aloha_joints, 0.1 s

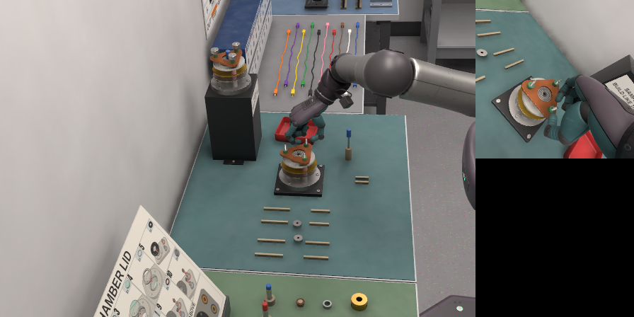R joints -27 64 -68 106 109 70 -108, 558 -88 107, 1 0 -100, 92 39 1, 13, tips 17 27 106, 18 67 107, 6 44 74, -10 40 66, -21 39 60. Torso joints 753. Base. Camera 308 1378 1180, 23 -77 -60, -97 -23 -8
[-0.472, 1.121, -1.182, 1.843, 1.900, 1.224, -1.883, 0.14, 0.017, 0.027, 0.106, 0.018, 0.067, 0.107, 0.006, 0.044, 0.074, -0.010, 0.040, 0.066, -0.021, 0.039, 0.060, 0.753, 0.000, 0.000, 0.000]

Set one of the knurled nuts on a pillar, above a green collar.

[-0.476, 1.107, -1.193, 1.845, 1.883, 1.227, -1.874, 0.14, 0.017, 0.026, 0.106, 0.018, 0.068, 0.107, 0.006, 0.044, 0.073, -0.010, 0.040, 0.066, -0.021, 0.039, 0.060, 0.753, 0.000, 0.000, 0.000]
